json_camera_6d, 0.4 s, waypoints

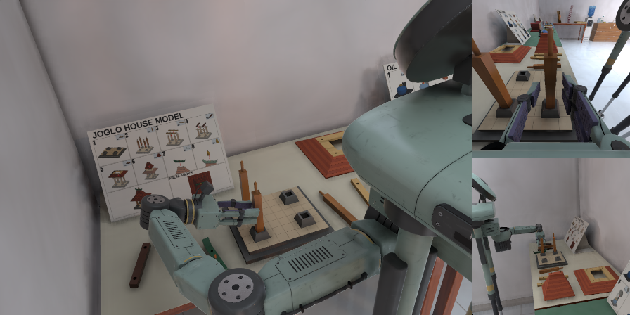R 31 141 975, 93 3 36, 30 48 -82, 40. Base. Camera 768, -10 -84 -53
{"arm": {"position": [0.031, 0.141, 0.975], "rotation": [0.198, -0.877, -0.438, 0.300, 0.480, -0.824], "gripper": 0.040}, "base": [0.000, 0.000, 0.000]}

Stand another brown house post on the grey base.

{"arm": {"position": [-0.012, 0.134, 0.963], "rotation": [0.221, -0.917, -0.332, 0.322, 0.390, -0.863], "gripper": 0.040}, "base": [0.000, 0.000, 0.000]}
